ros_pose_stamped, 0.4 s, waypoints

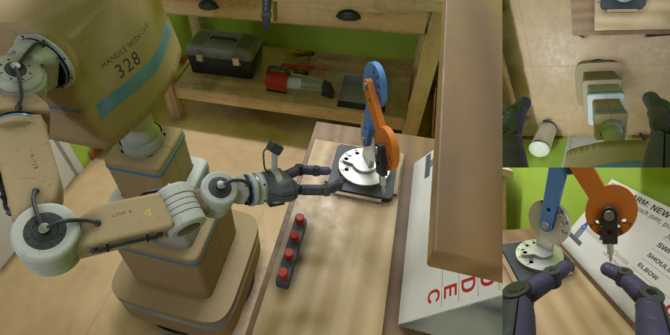R 573 -176 171, 77 59 -25, 64 -69 34, 33, tips 0 -25 146, 0 25 147. L 392 119 363, 0 0 -100, 0 -100 0, 126, tips 0 75 146, 0 -74 147. Base. Camera 632 -709 788, -26 62 -74, 95 29 -9
right_pose: {position: {x: 0.5732, y: -0.1764, z: 0.1715}, orientation: {x: -0.691, y: -0.386, z: -0.605, w: 0.089}}
right_gripper: {position: 0.0332}
right_thumb: {thumb_x: 0.0000, thumb_y: -0.0252, thumb_z: 0.1461}
right_index: {index_x: 0.0000, index_y: 0.0246, index_z: 0.1470}
left_pose: {position: {x: 0.3920, y: 0.1187, z: 0.3633}, orientation: {x: -1.000, y: 0.000, z: 0.001, w: 0.001}}
left_gripper: {position: 0.1261}
left_thumb: {thumb_x: 0.0000, thumb_y: 0.0746, thumb_z: 0.1460}
left_index: {index_x: 0.0000, index_y: -0.0741, index_z: 0.1465}
base: {forward: 0.0000, left: 0.0000, turn_left: 0.000}

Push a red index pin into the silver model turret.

right_pose: {position: {x: 0.5156, y: -0.2087, z: 0.0958}, orientation: {x: -0.755, y: -0.433, z: -0.437, w: 0.228}}
right_gripper: {position: 0.0328}
right_thumb: {thumb_x: 0.0000, thumb_y: -0.0254, thumb_z: 0.1462}
left_pose: {position: {x: 0.3917, y: 0.1183, z: 0.3633}, orientation: {x: -1.000, y: 0.001, z: 0.001, w: 0.001}}
base: {forward: 0.0000, left: 0.0001, turn_left: 0.000}
